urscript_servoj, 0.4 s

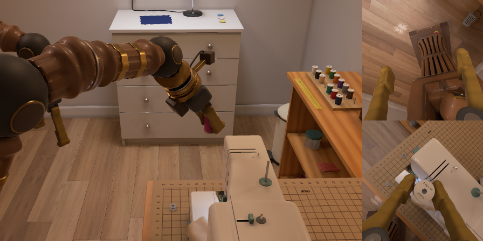R joints 165 17 11 93 -39 -44 34, 558 -301 363, 57 -11 -82, -21 -98 -1, 26. L joints 158 8 49 104 -25 -68 55, 357 35 281, 0 0 -100, 0 -100 0, 100. Torso joints 275. Camera 8 -739 777, 62 60 -51, 69 -72 0
servoj([2.8863, 0.2952, 0.1919, 1.6162, -0.6729, -0.7668, 0.5907]) # right
rq_move(189) # right
servoj([2.7510, 0.1392, 0.8527, 1.8175, -0.4279, -1.1811, 0.9620]) # left
rq_move(0) # left
set_torso([0.275])

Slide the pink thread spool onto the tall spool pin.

servoj([2.9647, 0.4986, 0.1054, 1.5089, -0.7078, -0.8970, 0.3514]) # right
rq_move(211) # right
servoj([2.7517, 0.1391, 0.8524, 1.8184, -0.4284, -1.1807, 0.9625]) # left
